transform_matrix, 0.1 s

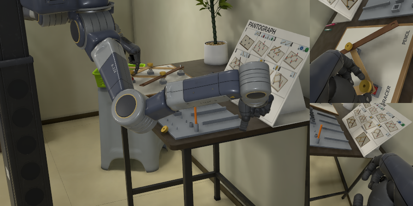R 359 -522 134, 6 30 -95, 70 67 26, 16, tips 18 25 107, 17 68 108, 6 43 74, -10 40 66, -22 39 60. L 420 362 68, 1 0 -100, -68 73 -1, 15, tips 14 -26 124, 16 -68 126, 6 -44 70, -10 -42 62, -21 -40 56. Base. Camera -366 -1539 629, 40 86 -33, 90 -44 -6
right matrix: -0.712 0.700 0.061 0.359 0.681 0.667 0.301 -0.522 0.170 0.256 -0.952 0.134; gripper: 0.016; thumb: 0.018 0.025 0.107; index: 0.017 0.068 0.108; middle: 0.006 0.043 0.074; ring: -0.010 0.040 0.066; little: -0.022 0.039 0.060
left matrix: -0.730 -0.683 0.007 0.420 -0.683 0.730 -0.003 0.362 -0.003 -0.007 -1.000 0.068; gripper: 0.015; thumb: 0.014 -0.026 0.124; index: 0.016 -0.068 0.126; middle: 0.006 -0.044 0.070; ring: -0.010 -0.042 0.062; little: -0.021 -0.040 0.056
base: 0.000 0.000 0.000

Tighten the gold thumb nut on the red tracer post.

right matrix: -0.712 0.699 0.061 0.359 0.681 0.667 0.301 -0.522 0.170 0.256 -0.952 0.134; ring: -0.010 0.040 0.065; little: -0.021 0.039 0.060
left gripper: 0.000; thumb: 0.016 -0.036 0.122; index: 0.016 -0.057 0.124; little: -0.021 -0.040 0.057
